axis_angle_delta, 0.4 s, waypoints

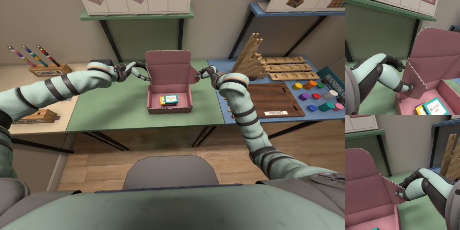R 526 -139 156, 41 67 -62, 85 -52 0, 0, tips 13 32 104, 18 41 105, 2 40 105. L 544 91 151, 2 -81 -59, -100 -2 1, 44, tips 11 -11 105, 18 -67 105, 4 -68 105. Base. Camera 127 -3 546, 45 -3 -89, -4 -100 1

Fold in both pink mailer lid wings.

right position: 0.0 0.1 -0.2; rotation: 0.25 0.82 0.51 0.3; thumb: 0.3 3.6 -2.2; index: -0.3 -2.5 -1.6; middle: 0.2 -1.2 -0.7
left position: 0.5 -1.2 -0.1; rotation: -0.33 0.10 0.94 0.1; gripper: 4.5; thumb: 0.2 0.0 0.1; index: 0.1 -0.1 0.0; middle: -0.1 0.0 0.1
base: 0.0 0.0 0.0
